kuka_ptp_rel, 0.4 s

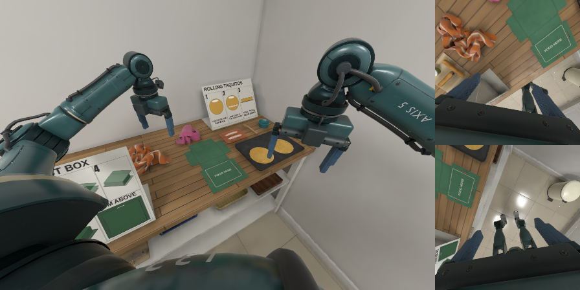R joints 87 19 -65 100 -88 114 -100, 414 -46 330, 0 0 -100, 0 -100 0, 110. L joints 64 66 -41 97 82 -115 25, 436 410 290, 0 0 -100, 0 -100 0, 110. Torso joints 505. Base. Camera 107 33 583, 71 30 -64, 39 -92 0

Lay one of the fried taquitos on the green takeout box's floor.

R: PTP_REL {A1 0.02, A2 0.02, A3 0.04, A4 0.16, A5 0.06, A6 0.03, A7 0.15}
L: PTP_REL {A1 -0.04, A2 0.13, A3 0.06, A4 0.17, A5 0.10, A6 0.02, A7 0.07}
SET_base({forward -11.8, left 48.8, turn_left -4.66})
